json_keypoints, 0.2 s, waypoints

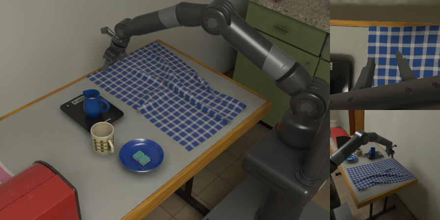R 847 238 77, 38 14 -91, 31 -95 -2, 46. Camera -289 1134 1077, 50 -57 -66, -72 -69 5
{"arm": {"points": [801.8, 221.4, 186.7, 837.3, 269.3, 77.5, 857.7, 207.0, 76.5]}}

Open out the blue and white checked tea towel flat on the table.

{"arm": {"points": [752.1, 194.3, 201.5, 777.5, 238.3, 87.9, 795.0, 175.1, 86.3]}}
